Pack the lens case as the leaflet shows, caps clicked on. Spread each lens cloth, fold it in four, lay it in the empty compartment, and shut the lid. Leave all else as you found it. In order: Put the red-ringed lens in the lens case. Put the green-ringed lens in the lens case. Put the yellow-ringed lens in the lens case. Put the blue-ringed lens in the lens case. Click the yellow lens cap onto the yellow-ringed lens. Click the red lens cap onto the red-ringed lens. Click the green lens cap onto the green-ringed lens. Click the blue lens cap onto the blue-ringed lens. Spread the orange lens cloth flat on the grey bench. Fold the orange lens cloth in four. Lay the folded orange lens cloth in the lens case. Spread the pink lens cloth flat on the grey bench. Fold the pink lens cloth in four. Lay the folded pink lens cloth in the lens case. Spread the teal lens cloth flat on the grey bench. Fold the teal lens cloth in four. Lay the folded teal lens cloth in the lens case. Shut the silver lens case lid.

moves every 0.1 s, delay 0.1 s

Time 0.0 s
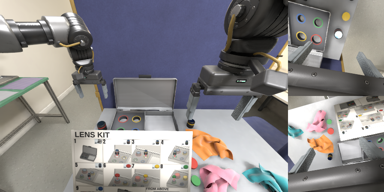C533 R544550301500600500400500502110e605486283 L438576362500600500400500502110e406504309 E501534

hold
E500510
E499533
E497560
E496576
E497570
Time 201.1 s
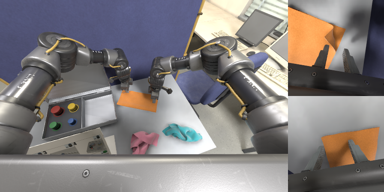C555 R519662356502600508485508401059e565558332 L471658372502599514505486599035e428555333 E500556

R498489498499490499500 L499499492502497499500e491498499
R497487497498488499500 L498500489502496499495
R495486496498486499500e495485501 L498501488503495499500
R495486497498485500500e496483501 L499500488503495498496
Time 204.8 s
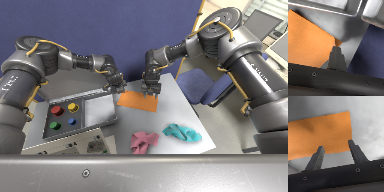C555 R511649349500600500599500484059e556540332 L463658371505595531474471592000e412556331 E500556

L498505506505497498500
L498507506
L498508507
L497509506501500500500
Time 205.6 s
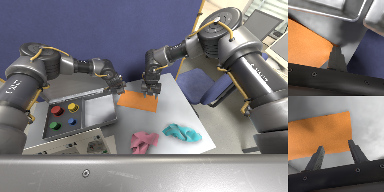C555 R511649349500600500599500484059e556540332 L461663375506593537470466589000e411561330 E500556

L500492499
L500489499
L500489499
L500490499
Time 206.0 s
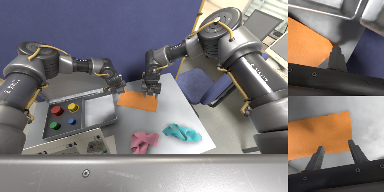C555 R511649349500600500599500484059e556540332 L461660375506593537470466589000e410559330 E500556

L500491499
L500493499
L500495500
hold
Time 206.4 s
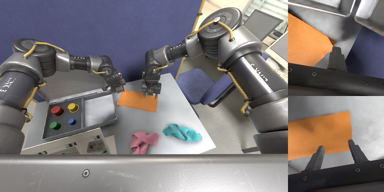C555 R511649349500600500599500484059e556540332 L461657375506593537470466589000e409558330 E500556

hold
hold
R496500500 L501494495498502501514
R492501501500500500497 L501488489496503502509
R488503501500501500507 L501480482493505503500e501479502
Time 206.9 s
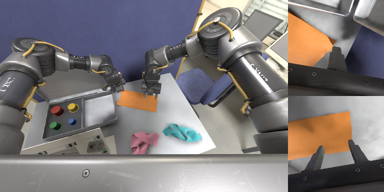C555 R510649349500600500599500484059e556540332 L461656374506593536471467590000e409557330 E500556

R485504501500501500505 L500477477491506503512e501474502
R482504501500501500500 L497476473491507503500e498475501
R481504502501501500505 L493479470490508503515
R480505503501502500500e484511498 L488483467490509503500
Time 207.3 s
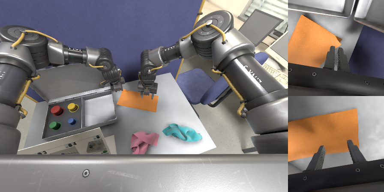C555 R505650349500600499598500483054e550542332 L461647367504596527479475594010e409548330 E500556

R480505503e486515498 L485486467490509503507
R481507502500502500500e485516497 L484487466490509503500
R483508502e484514497 L484487466491509503507
R485511502e485516496 L483487465491510503500
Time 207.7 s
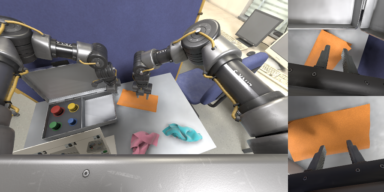C555 R497653351500600500598500480051e543548330 L455641352503599512493488599036e402540328 E500556

R487513502500500500503e488520496 L484488466491509503503
R489516501e488521496 L487491474492507502500
R490517501e488519495 L492494483494505502500
R492516502e489516495 L496497492
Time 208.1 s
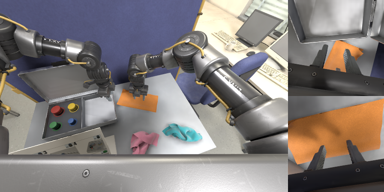C555 R492658351500600499598499480054e538556329 L450637341500600502504498600040e398536326 E500556

R494514501501500500496e492516496
R497511501e497514497
R498508499e499511498
R499505500
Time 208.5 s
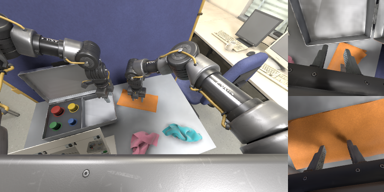C555 R489663352501600500598499480050e535562327 L449636339499600500506500600040e398536326 E500556

L500500500
hold
hold
hold
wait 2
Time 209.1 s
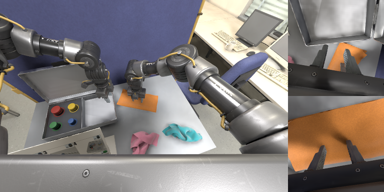C555 R489664352500600500598500480050e535562327 L449636339499600500506500600040e398536326 E500556

R501501500
R501503500
R500504499
R500503499
hold
